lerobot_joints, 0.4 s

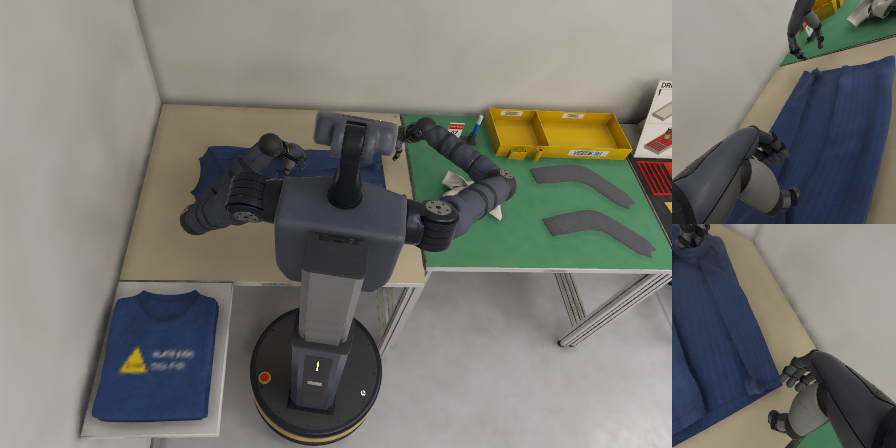R joints 69 43 -81 90 76 -48 -1, 594 -141 83, 0 0 -100, 68 74 0, 42, tips 14 19 124, 21 75 125, 4 75 125, -12 76 122, -27 78 110. L joints 13 38 -21 132 36 -86 16, 433 177 97, 0 1 -100, -89 45 1, 42, tips 14 -18 124, 21 -75 125, 4 -76 125, -13 -76 122, -28 -78 109. Torso joints 719. Base. Camera -618 10 1338, 57 0 -82, 12 -99 9
{"right_j1.pos": 69.3, "right_j2.pos": 43.5, "right_j3.pos": -81.2, "right_j4.pos": 90.4, "right_j5.pos": 75.5, "right_j6.pos": -47.6, "right_j7.pos": -1.1, "right_grip.pos": 43, "right_thumb_x.pos": 14.4, "right_thumb_y.pos": 18.7, "right_thumb_z.pos": 124.4, "right_index_x.pos": 21.0, "right_index_y.pos": 75.2, "right_index_z.pos": 125.4, "right_middle_x.pos": 3.9, "right_middle_y.pos": 75.3, "right_middle_z.pos": 125.3, "right_ring_x.pos": -12.4, "right_ring_y.pos": 75.8, "right_ring_z.pos": 121.7, "right_little_x.pos": -27.4, "right_little_y.pos": 77.7, "right_little_z.pos": 109.5, "left_j1.pos": 12.7, "left_j2.pos": 37.7, "left_j3.pos": -20.5, "left_j4.pos": 132.1, "left_j5.pos": 36.2, "left_j6.pos": -86.2, "left_j7.pos": 16.3, "left_grip.pos": 44, "left_thumb_x.pos": 14.4, "left_thumb_y.pos": -18.3, "left_thumb_z.pos": 124.1, "left_index_x.pos": 21.2, "left_index_y.pos": -75.3, "left_index_z.pos": 125.0, "left_middle_x.pos": 3.6, "left_middle_y.pos": -75.5, "left_middle_z.pos": 125.0, "left_ring_x.pos": -12.8, "left_ring_y.pos": -75.8, "left_ring_z.pos": 121.8, "left_little_x.pos": -28.0, "left_little_y.pos": -78.4, "left_little_z.pos": 109.0, "t1.pos": 719.1, "forward.pos": 0.0, "left.pos": 0.0, "turn_left.pos": 0.0}

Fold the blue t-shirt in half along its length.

{"right_j1.pos": 69.2, "right_j2.pos": 40.5, "right_j3.pos": -79.1, "right_j4.pos": 83.4, "right_j5.pos": 88.2, "right_j6.pos": -50.5, "right_j7.pos": -23.0, "right_grip.pos": 46, "right_thumb_x.pos": 15.0, "right_thumb_y.pos": 17.4, "right_thumb_z.pos": 124.4, "right_index_x.pos": 21.0, "right_index_y.pos": 76.9, "right_index_z.pos": 125.4, "right_middle_x.pos": 3.9, "right_middle_y.pos": 77.0, "right_middle_z.pos": 125.3, "right_ring_x.pos": -12.4, "right_ring_y.pos": 77.5, "right_ring_z.pos": 121.7, "right_little_x.pos": -27.4, "right_little_y.pos": 79.4, "right_little_z.pos": 109.5, "left_j1.pos": 20.4, "left_j2.pos": 31.5, "left_j3.pos": -29.9, "left_j4.pos": 128.3, "left_j5.pos": 38.7, "left_j6.pos": -86.5, "left_j7.pos": 9.3, "left_grip.pos": 48, "left_thumb_x.pos": 14.6, "left_thumb_y.pos": -16.2, "left_thumb_z.pos": 124.2, "left_index_x.pos": 21.2, "left_index_y.pos": -76.8, "left_index_z.pos": 125.0, "left_middle_x.pos": 3.6, "left_middle_y.pos": -77.4, "left_middle_z.pos": 125.0, "left_ring_x.pos": -12.8, "left_ring_y.pos": -77.4, "left_ring_z.pos": 121.8, "left_little_x.pos": -27.4, "left_little_y.pos": -80.1, "left_little_z.pos": 109.0, "t1.pos": 719.1, "forward.pos": -0.1, "left.pos": 0.1, "turn_left.pos": 0.0}
